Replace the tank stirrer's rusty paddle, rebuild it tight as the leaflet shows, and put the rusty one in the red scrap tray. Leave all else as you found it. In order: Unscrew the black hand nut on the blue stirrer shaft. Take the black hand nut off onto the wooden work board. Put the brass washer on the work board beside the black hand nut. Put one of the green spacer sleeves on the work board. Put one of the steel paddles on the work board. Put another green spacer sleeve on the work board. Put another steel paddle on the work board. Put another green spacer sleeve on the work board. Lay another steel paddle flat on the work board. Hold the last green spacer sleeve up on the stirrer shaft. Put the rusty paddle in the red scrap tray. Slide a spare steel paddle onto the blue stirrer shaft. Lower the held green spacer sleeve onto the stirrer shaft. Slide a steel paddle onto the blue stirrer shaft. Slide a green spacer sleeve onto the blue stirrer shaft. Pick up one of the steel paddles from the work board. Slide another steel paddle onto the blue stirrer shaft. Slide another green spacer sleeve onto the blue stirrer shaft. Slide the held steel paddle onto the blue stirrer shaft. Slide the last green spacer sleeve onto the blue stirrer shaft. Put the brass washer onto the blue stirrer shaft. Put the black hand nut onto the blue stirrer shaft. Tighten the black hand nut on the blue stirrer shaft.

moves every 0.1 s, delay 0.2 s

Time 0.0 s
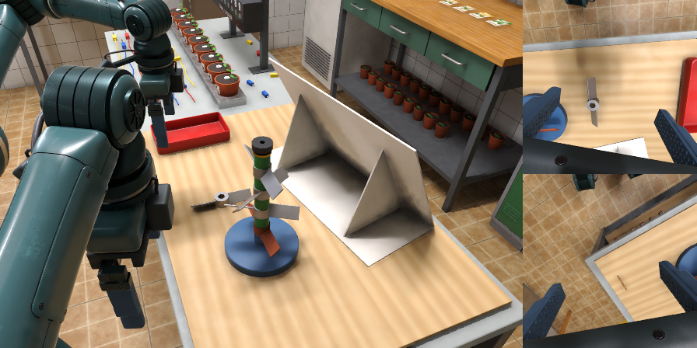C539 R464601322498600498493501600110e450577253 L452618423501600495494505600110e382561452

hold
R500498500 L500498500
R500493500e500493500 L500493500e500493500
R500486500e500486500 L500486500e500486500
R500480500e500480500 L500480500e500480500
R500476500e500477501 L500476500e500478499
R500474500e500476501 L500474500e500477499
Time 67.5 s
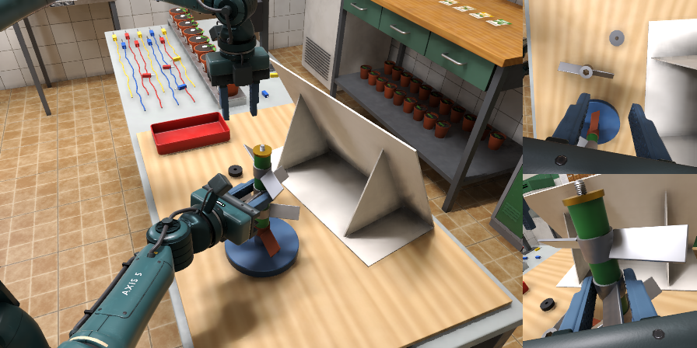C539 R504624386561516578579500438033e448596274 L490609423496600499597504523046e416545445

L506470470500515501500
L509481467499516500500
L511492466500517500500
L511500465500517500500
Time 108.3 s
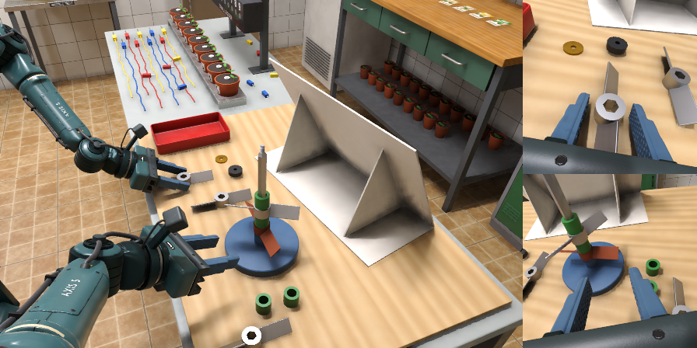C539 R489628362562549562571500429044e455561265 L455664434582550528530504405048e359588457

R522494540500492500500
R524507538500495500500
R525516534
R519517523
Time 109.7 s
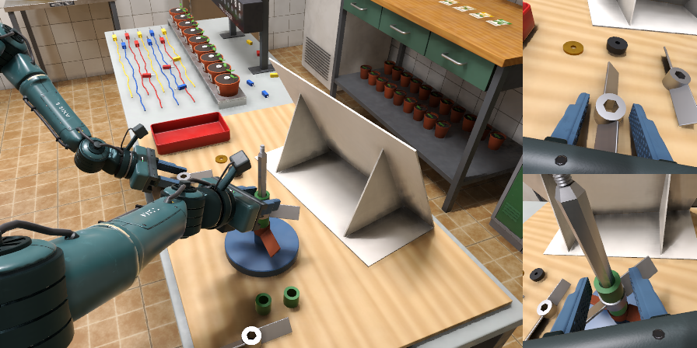C539 R504630386554549569579500438044e454565287 L456664434582550528530504405048e359588457

hold
hold
R500500500500500500467
hold
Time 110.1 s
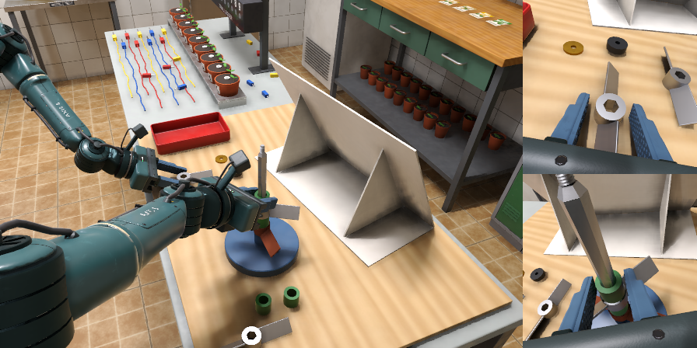C539 R504630386554549569579500438033e454565287 L455664434582550528530504405048e359588457

hold
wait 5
R500498500
R500497500
R500494500
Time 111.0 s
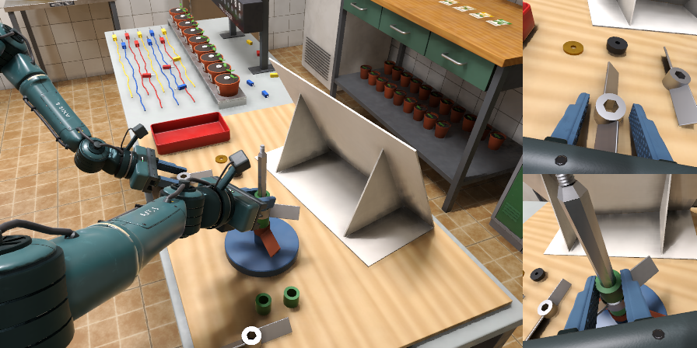C539 R504630386554549569579500438026e454564287 L456664434582550528530504405048e359588457

R500492501
R500489501
R499487501
R499483501
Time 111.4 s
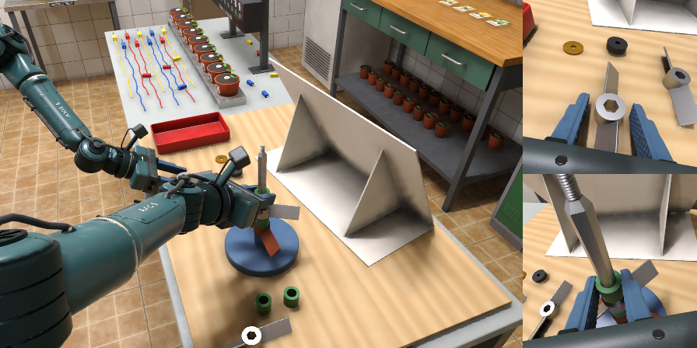C539 R504627387554549569579500438026e454561287 L456664434582550528530504405048e359588457

R499479502
R499478502
R499477502
R500476502
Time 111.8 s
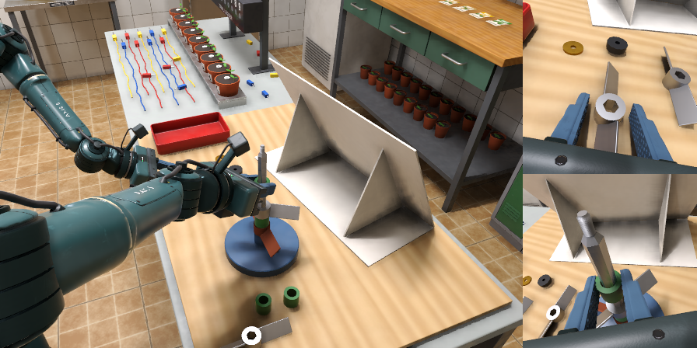C539 R504620387554549568578500438026e454554287 L456664434582550528530504405048e359588457

R500476502
R501475501
R501476501
R501476501
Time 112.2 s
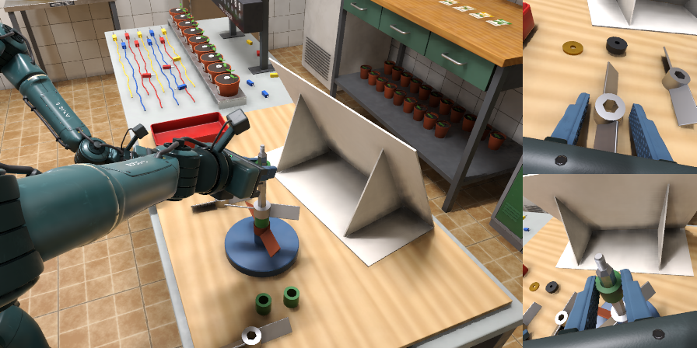C539 R504610387554549569579500438026e452545287 L456664434582550528530504405048e359588457

R501476501
R500476501
R500477501
R500482500
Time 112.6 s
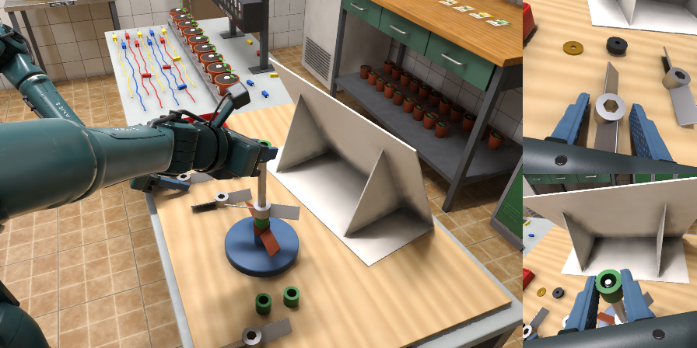C539 R504599387554548569579500438026e449535288 L455664434582550528530504405048e359588457

R500487499
hold
R500498500
hold
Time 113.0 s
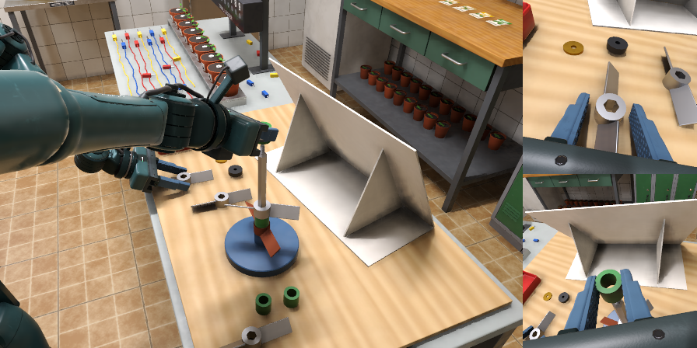C539 R504593387554549569579500438026e447530288 L455664434582550528530504405048e359588457

hold
R497499491500502500500 L498494499
R492499481500504500500 L497486498
R486500468501507500500 L496478497
R481502458501509501500e502493465 L497472496
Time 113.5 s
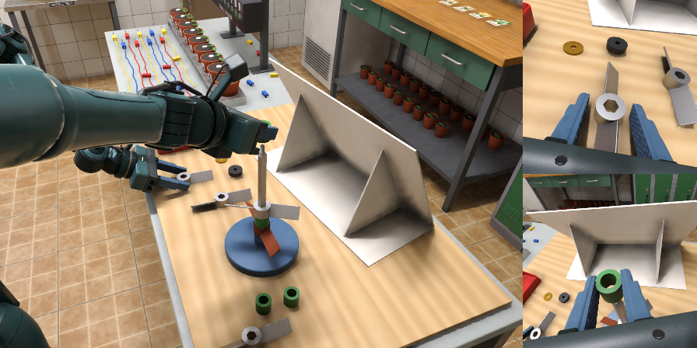C539 R503593385555549568577500437026e447529285 L455662434582550528530504405048e360585458

R480503451500510501500 L499471493500502500500
R480504450499510500500 L502473489500504500500
R481514454499511500500 L507478483500505500500
R484526462500511500500 L512480479500506500500
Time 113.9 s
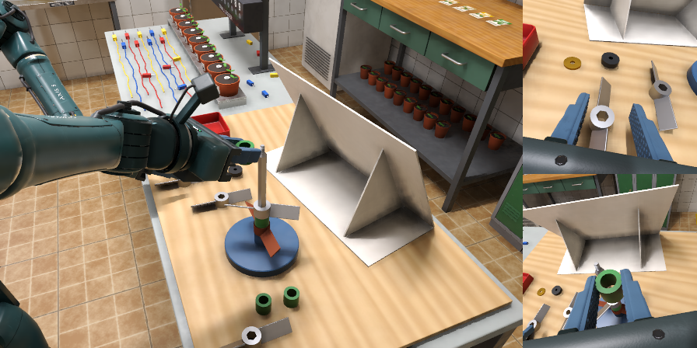C539 R494594364564548559568501426026e447527269 L454650431582551526527504404048e364572462

R487541474500511500500 L514482477500507500500
R491551484500510500500 L513483476500507500500
R493554492500508500500 L514484475500507500500
R495553495500508500500 L516483475500507499500
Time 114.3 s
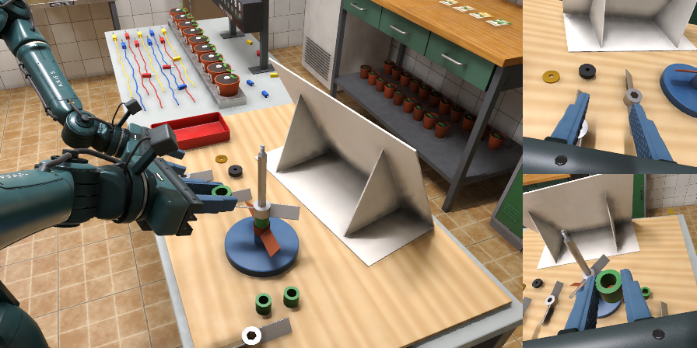C539 R488609351572548549556501417026e452537266 L459642422584551518519504402048e365573462

R494551495500508500500 L517485476500507499500
R492551495500508500500e506548513 L517488476500507500500
R492550495500506500500 L517491475500507500500
R494551495500504500500e499557498 L518492474500506500500
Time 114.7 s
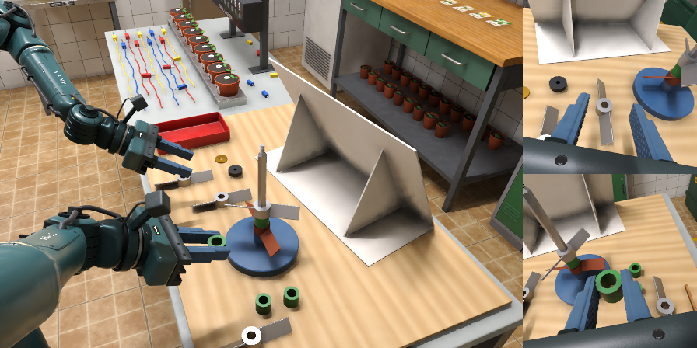C539 R486628349577548542547501412026e455556272 L465636412586550511510504401048e366582460

R498551497500503500500e494563491 L519494475500506500500
R502550498e490557491 L519494475500506500500
R502538500e490541494 L520493476499506500500
R500525500e492529493 L520493476499506500500
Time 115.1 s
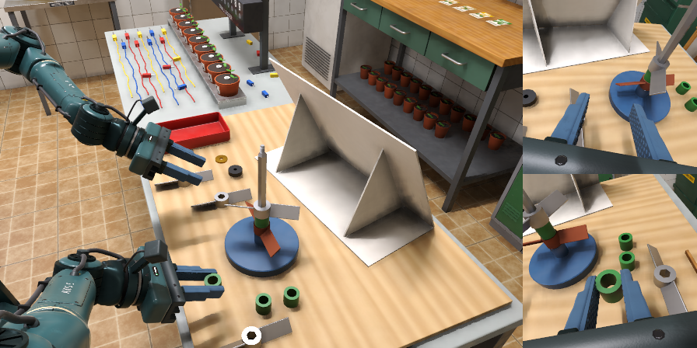C539 R484649347580548537541501409026e453580271 L473633402586550503501505400048e371594456

R500513500 L520493475500506500500
R500507500 L521495475500506500500
R501503501 L523500479500505500500
R500503501 L526506484500504500503
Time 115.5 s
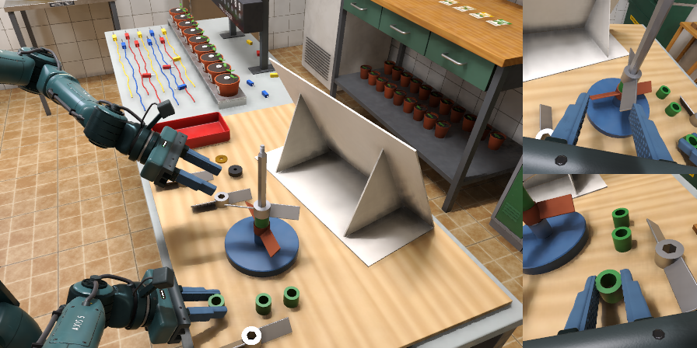C539 R485659347580548537541501409026e451588270 L482630390586550495491504400048e381602451

L527511489
L528514493
L527515495500500500495
L525514496
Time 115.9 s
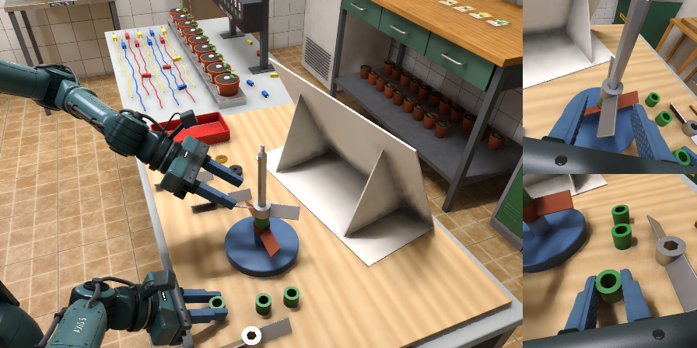C539 R485660347579548537542501409026e451589270 L492633385586551492488504401051e390608444

L518511497
L512507498
L505503500
hold
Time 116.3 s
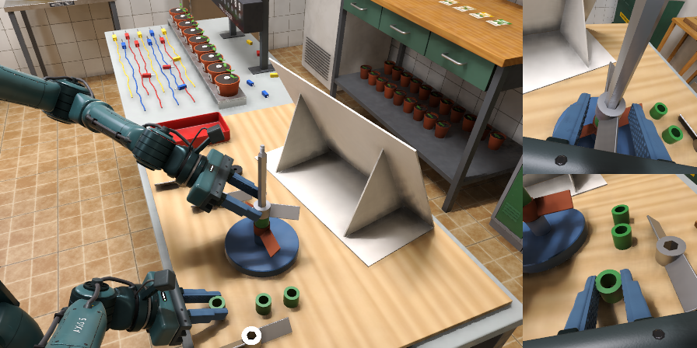C539 R485660347579548537542501409026e451589270 L502639383586551492488504401046e395611440

hold
R500500500500500500518 L500500500500500500496
L501500499
hold
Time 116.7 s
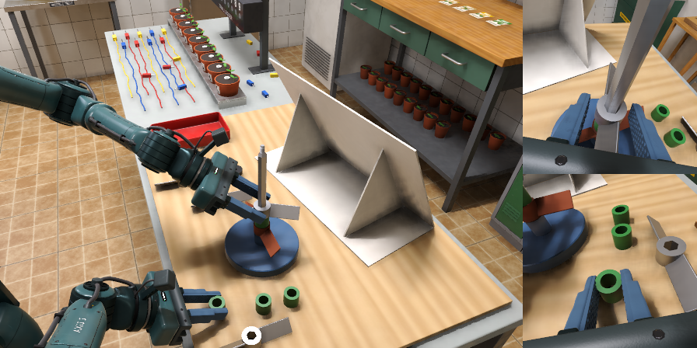C539 R485660347579548537542501409028e451589270 L502639383586551492488504401045e395611439

hold
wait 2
L500500500500500500496
hold
L500500500500500500461
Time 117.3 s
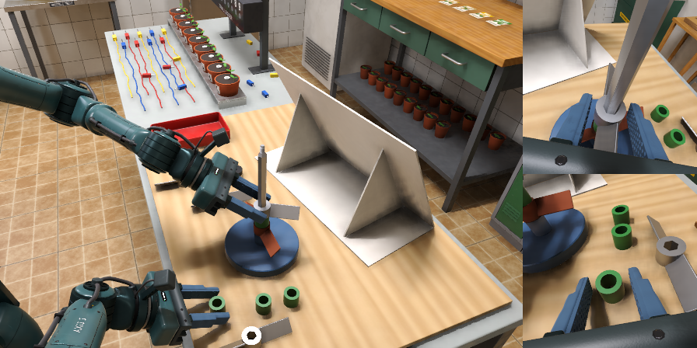C539 R485660347579548537542501409044e451589270 L502639383586551492488504401039e396611439

hold
hold
hold
hold
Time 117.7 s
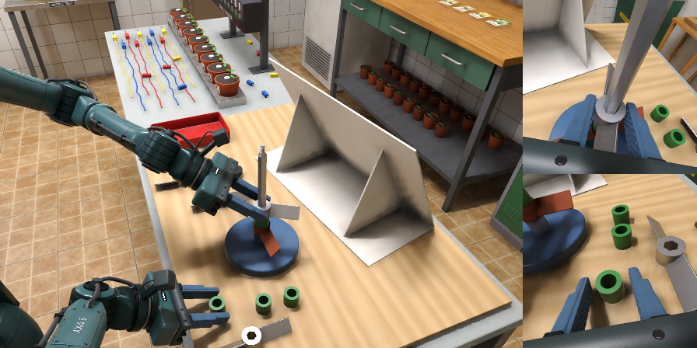C539 R485660347579548537542501409044e451589270 L502639383586551492488504401033e396611439

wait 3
L500498500
L499496500
L499493500
L499491500
L499487500
L499484500
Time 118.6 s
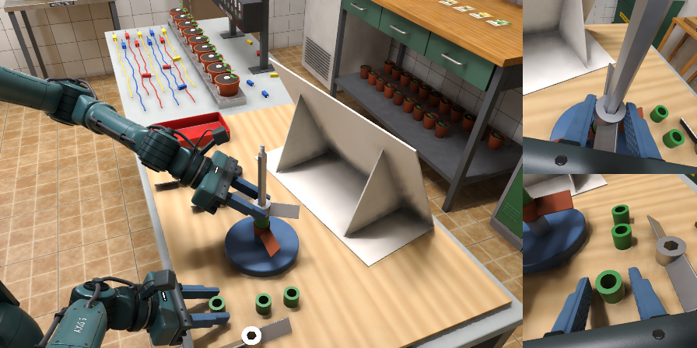C539 R485660347579548537542501409044e451589270 L502637383586551492488504401033e396610440

L499481500
L499480501
L499479501
L500479501
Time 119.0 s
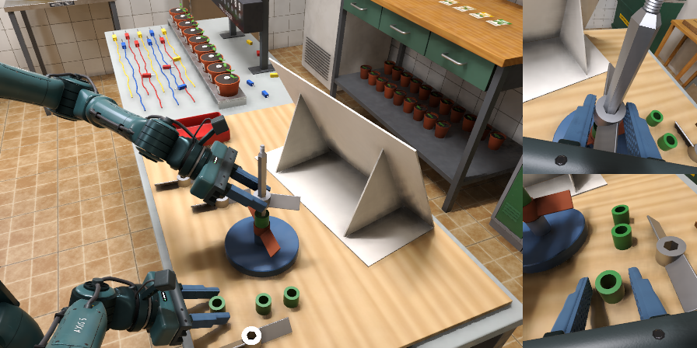C539 R485660347579548537542501409044e451589270 L502631383586551492488504401033e398608441

L499478501e503495501
L499478501
L498479502
L498479502500500499500
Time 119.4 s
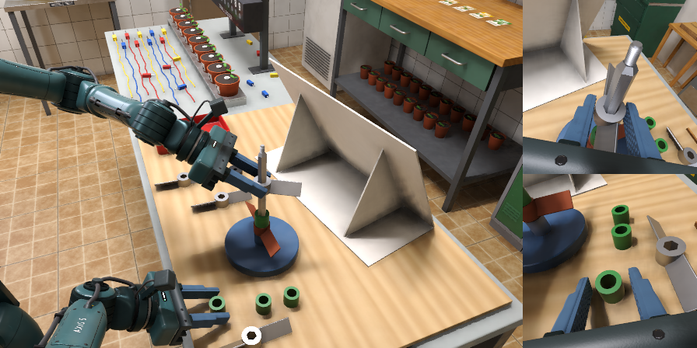C539 R485660347579548537542501409044e451588270 L502622383586551491488504401033e400605442

L498480501
R499499500 L498479500
L498479500
L499480500
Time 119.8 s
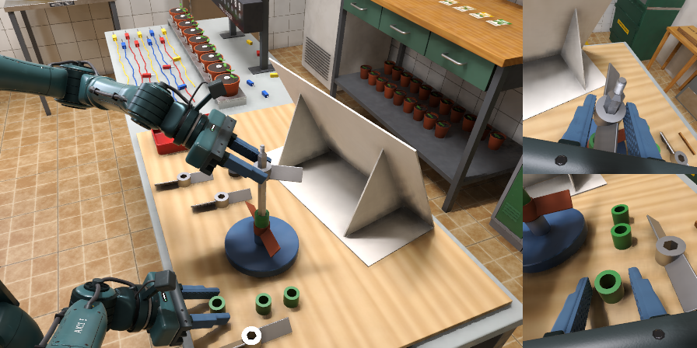C539 R485660347579548537542501409044e451589270 L502614383586550491488504401033e402602443

L499480500
L499479499
L499478499
L500479500
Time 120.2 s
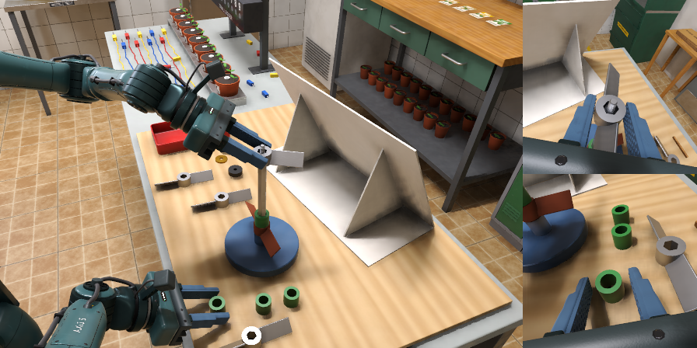C539 R485660347579548537542501409044e451588270 L502606383586550492488504401033e405599443

L501482500
L501486500
L500491500
hold
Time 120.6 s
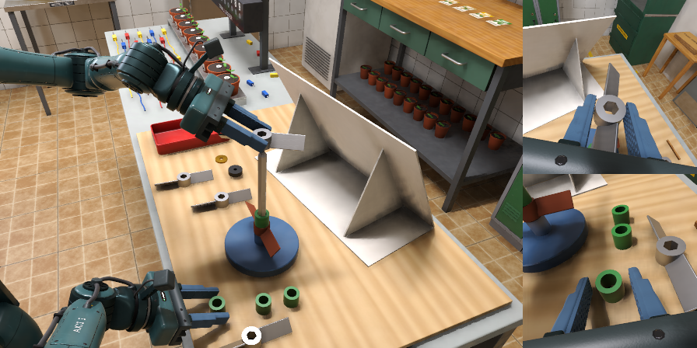C539 R485660347579548537542501409044e451588270 L502597383586550492488504401033e408596444

hold
hold
L495498507500499500500
L489496516500498500500
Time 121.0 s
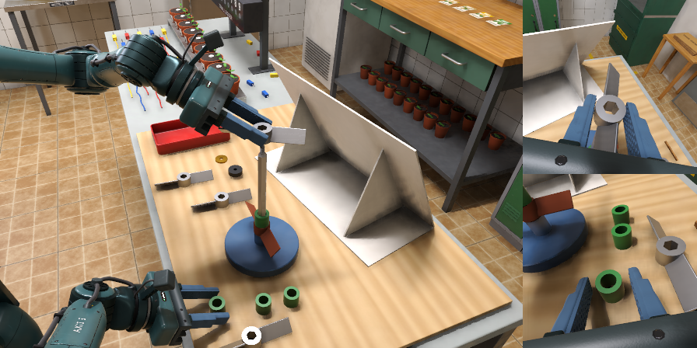C539 R485660347579548537542501409044e451588270 L502597383586550492488504401033e408596444

L480496530500496500500e473491520
L473499540500495500500
L470501546500494500500
R499499500 L470501545500494500500
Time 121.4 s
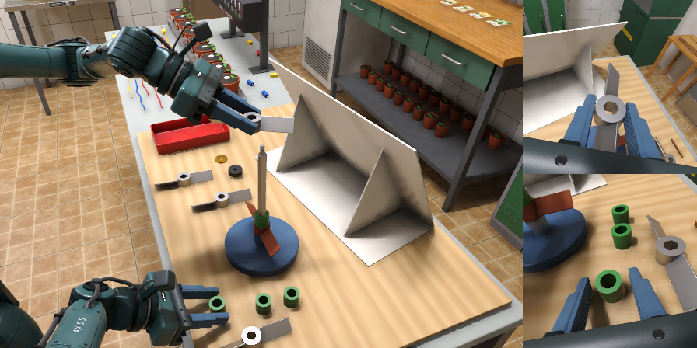C539 R485660347579548537542501409044e451589270 L493596397586550497494504400033e397592452

R498495500 L471503543500494500500
R496489499 L473506542500494500500
R494483499 L474512539500494500500
R494479499499499500500 L474517536500494500500
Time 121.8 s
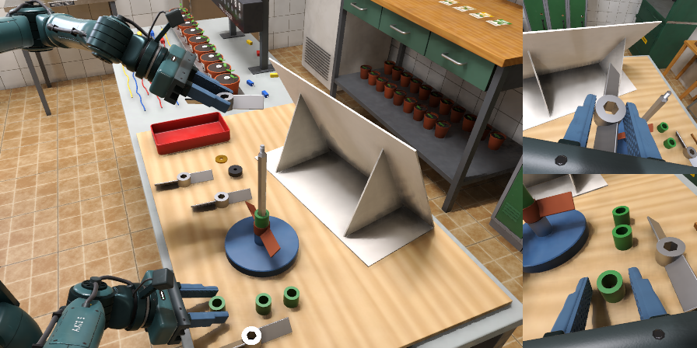C539 R484658347579548537542501409044e451587270 L483597413587550503501504400033e375572462

R497476502500497500500 L472523534500495500500
R500476506500495500500 L471526534500495501500
R503479514500493500500 L471527534500494501500
R507482519500490500500 L472527534500494500500
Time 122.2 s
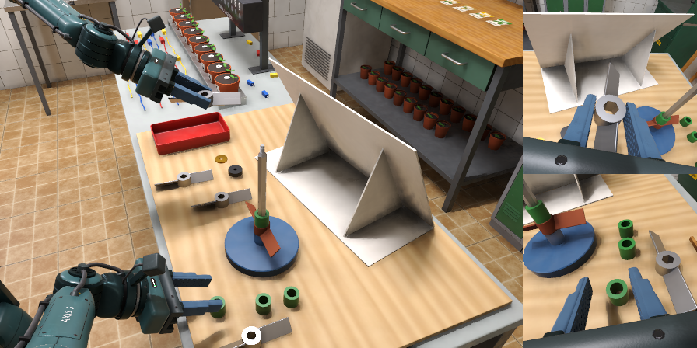C539 R482648348578548540545501411044e453581267 L471606427586550510509504400033e363545461

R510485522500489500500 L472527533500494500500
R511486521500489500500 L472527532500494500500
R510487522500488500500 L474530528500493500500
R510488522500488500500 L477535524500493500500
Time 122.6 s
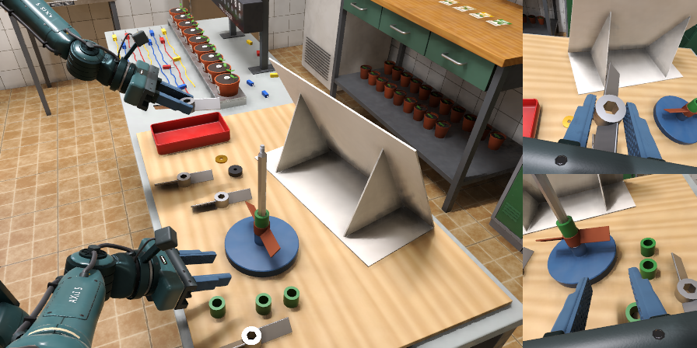C539 R486642357571548551558501418044e455575268 L460618441585550517517504402033e356542459

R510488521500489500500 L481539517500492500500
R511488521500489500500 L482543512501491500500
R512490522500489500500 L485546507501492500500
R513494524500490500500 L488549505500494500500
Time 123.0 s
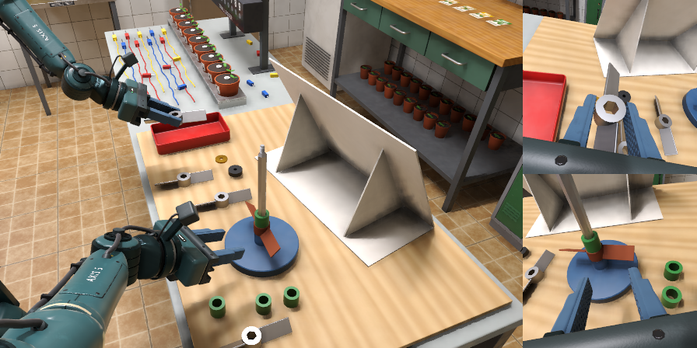C539 R491636368561549563572500431044e455569271 L450636450582550528530504405024e357549460

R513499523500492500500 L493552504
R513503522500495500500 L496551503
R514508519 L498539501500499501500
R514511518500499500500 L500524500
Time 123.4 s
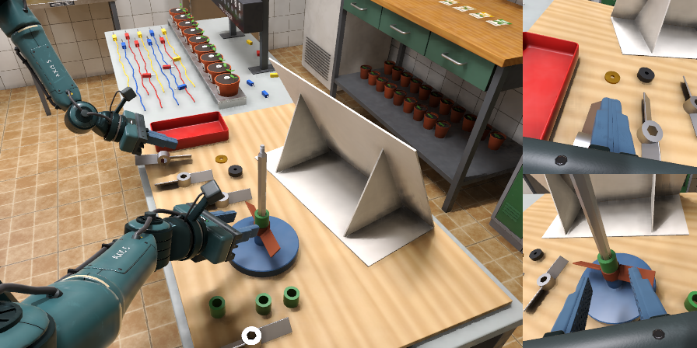C539 R496636377554549568578500438044e455568277 L448655451581550531533504406000e366563463

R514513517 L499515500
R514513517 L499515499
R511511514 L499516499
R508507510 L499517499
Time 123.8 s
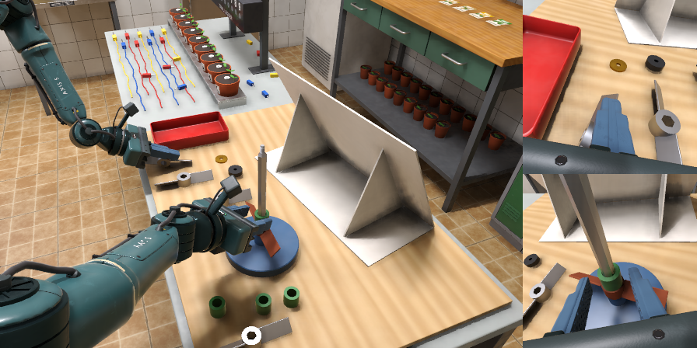C539 R503641385554548569579500439044e453573286 L448659452582548532534505406000e368567462

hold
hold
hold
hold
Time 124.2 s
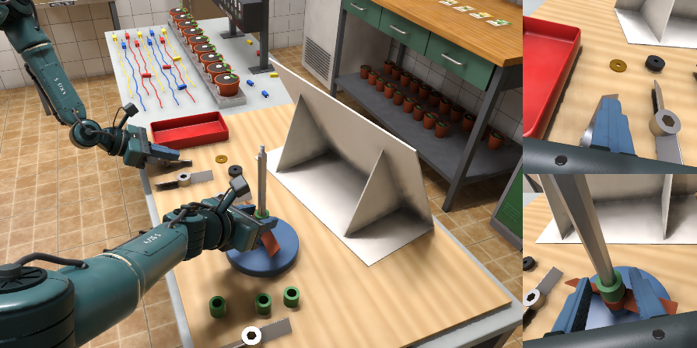C539 R504642386554548569579500438044e452575288 L448659452582548532534506406000e368567462

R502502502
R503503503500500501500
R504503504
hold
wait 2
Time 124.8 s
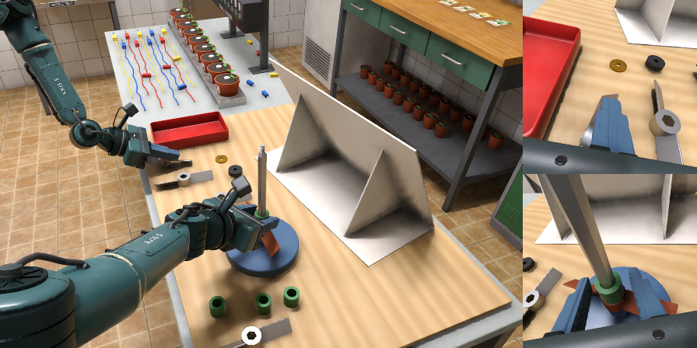C539 R504642386554548569579501438044e452575289 L448659452582548532534506406000e368567462

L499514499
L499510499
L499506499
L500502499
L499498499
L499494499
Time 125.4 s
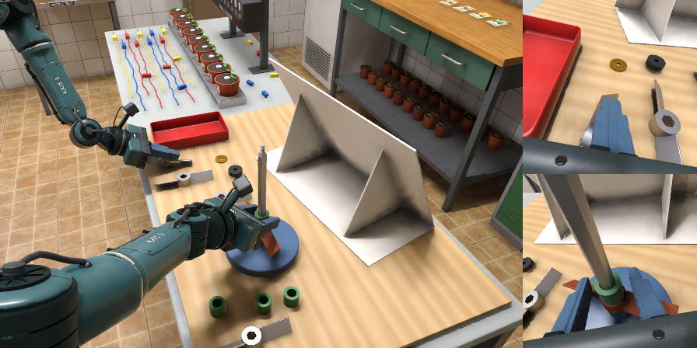C539 R505643387553549569579501438044e452575289 L448659452581549532534505406000e367567463

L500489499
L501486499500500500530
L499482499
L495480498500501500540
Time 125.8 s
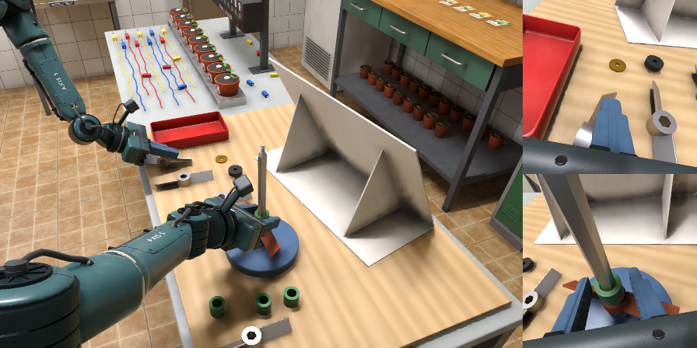C539 R505642387553549569579501438044e452575289 L448655451580550532534504406000e366563463

L492479497500500500540
L490480496500500500540
L489482496500500500534
L489484497
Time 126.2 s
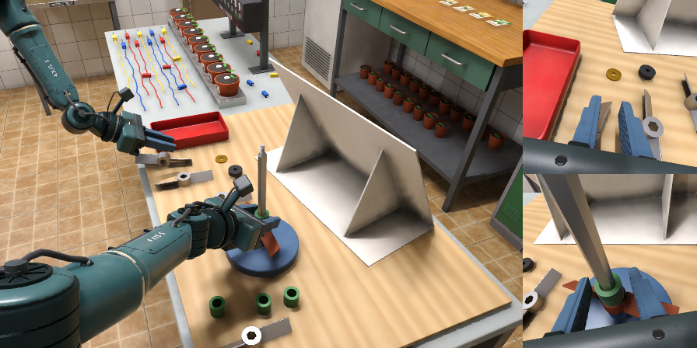C539 R505642387553549569579501438044e452575289 L446647450580551531534504406031e362556462

L491487499e489488497
L494491500
L497495500
hold
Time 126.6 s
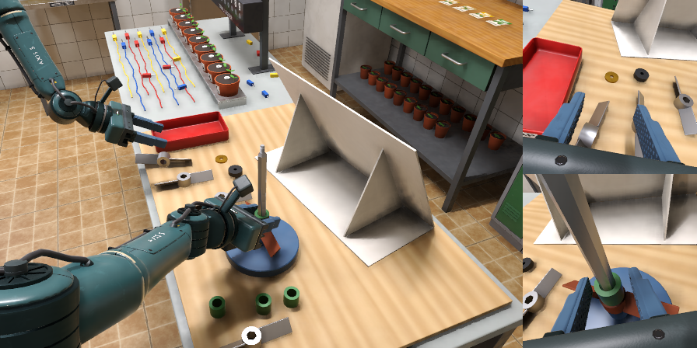C539 R505642387553549569579501438044e452575289 L441641449580551531534504406060e357550461

hold
hold
L497502502499501502503
L494502506498501506495
L489502510497502510500
